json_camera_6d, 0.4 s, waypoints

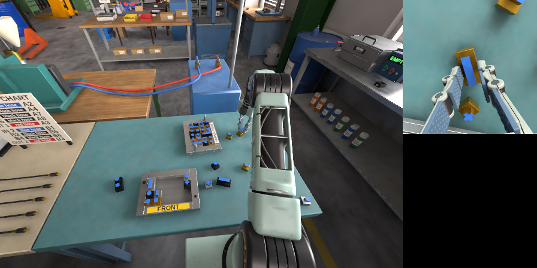R 246 -34 943, 0 70 72, 64 55 -54, 27. Base. Camera 703, 0 -69 -72
{"arm": {"position": [0.246, -0.034, 0.943], "rotation": [0.768, -0.460, 0.445, 0.640, 0.548, -0.538], "gripper": 0.027}, "base": [0.000, 0.000, 0.000]}

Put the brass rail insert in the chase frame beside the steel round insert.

{"arm": {"position": [0.246, -0.034, 0.943], "rotation": [0.768, -0.460, 0.446, 0.640, 0.548, -0.538], "gripper": 0.000}, "base": [0.000, 0.000, 0.000]}
